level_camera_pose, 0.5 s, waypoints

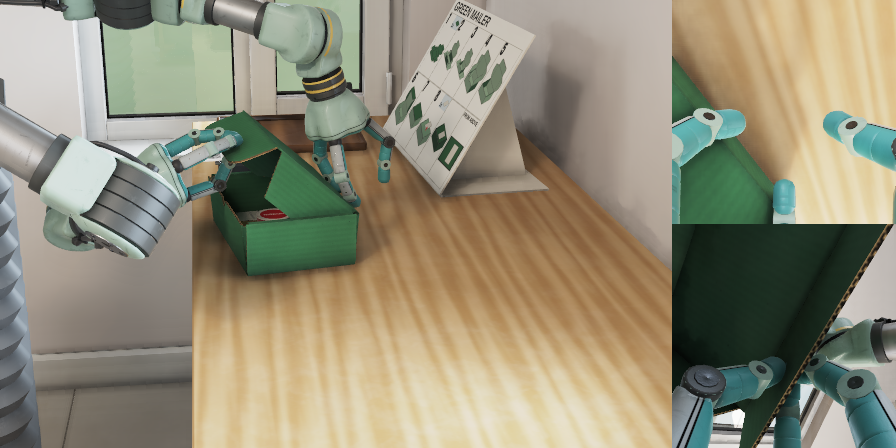R -144 412 1450, 87 -32 39, -29 -95 -13, 0, tips 0 -7 144, 6 6 146, -4 6 146. L 31 491 1513, 29 95 10, 91 -31 29, 63, tips 0 40 146, 34 -19 147, -35 -20 147. Base. Camera 1355, 0 34 94, 100 0 0
R464603613587468539471405487000t500500500i500500500m500500500 L508623628529595510591469529063t500500500i500500500m500500500 B500500500

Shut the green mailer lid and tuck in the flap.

R465605613587471539474404488014t500514492i480486484m521485483 L508624628529595509590469530067i501492501m501497500
